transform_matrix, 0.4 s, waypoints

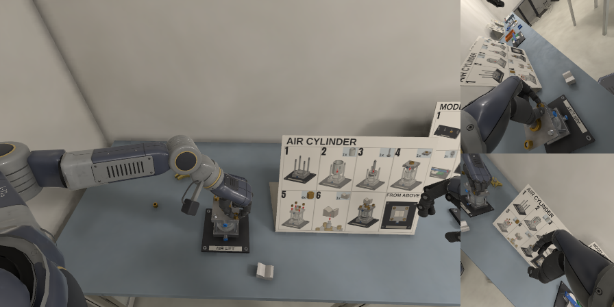R 402 -293 290, 0 0 -100, 87 50 0, 34, tips 15 22 125, 23 71 125, 6 71 125, -10 41 66, -21 39 60. L 414 87 127, 0 0 -100, -21 98 0, 0, tips 15 -36 124, 16 -58 125, 7 -44 64, -10 -41 57, -21 -41 52. Base. Head 15 45. Camera 112 21 667, 68 18 -71, 26 -97 0
right matrix: -0.499 0.866 -0.004 0.402 0.866 0.499 0.000 -0.293 0.002 -0.004 -1.000 0.290; gripper: 0.034; thumb: 0.015 0.022 0.125; index: 0.023 0.071 0.125; middle: 0.006 0.071 0.125; ring: -0.010 0.041 0.066; little: -0.021 0.039 0.060
left matrix: -0.977 -0.213 0.003 0.414 -0.213 0.977 0.000 0.087 -0.003 -0.001 -1.000 0.127; gripper: 0.000; thumb: 0.015 -0.036 0.124; index: 0.016 -0.058 0.125; middle: 0.007 -0.044 0.064; ring: -0.010 -0.041 0.057; little: -0.021 -0.041 0.052
base: 0.000 0.000 0.000
head: 0.263 0.787

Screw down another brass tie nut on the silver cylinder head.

right matrix: -0.499 0.866 -0.005 0.402 0.867 0.499 -0.001 -0.293 0.002 -0.004 -1.000 0.290; ring: -0.010 0.041 0.065
left matrix: -0.938 -0.347 0.002 0.413 -0.347 0.938 0.001 0.087 -0.002 0.000 -1.000 0.127; gripper: 0.003; thumb: 0.015 -0.033 0.124; index: 0.016 -0.060 0.125; middle: 0.007 -0.044 0.065; little: -0.021 -0.041 0.051
head: 0.263 0.784
